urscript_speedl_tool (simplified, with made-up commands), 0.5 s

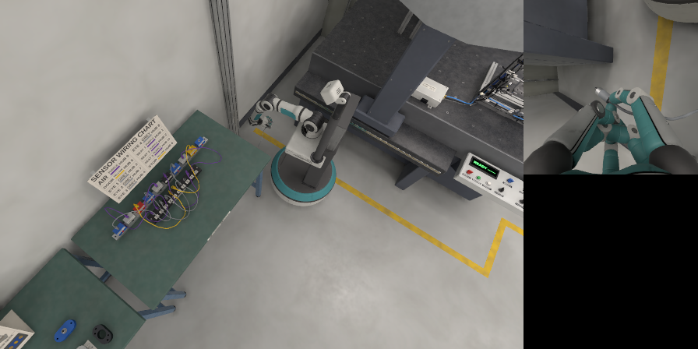R 138 2169 1439, 64 67 38, -77 60 22, 21, tips 0 23 109, 10 -3 144, -16 -18 82, -5 8 143, -23 -7 146. Base. Camera 2529, 3 92 39, 100 -3 0

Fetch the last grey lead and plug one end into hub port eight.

speedl(in_tool([-0.012, -0.018, -0.021, 0.00, 0.00, 0.00]), a=5)
rq_move(226)
set_thumb([0.000, 0.000, 0.000])
set_index([0.000, 0.000, 0.000])
set_middle([0.000, 0.000, 0.000])
set_ring([0.000, 0.000, 0.000])
set_little([0.000, 0.000, 0.000])
set_base([0.000, 0.000, 0.000])
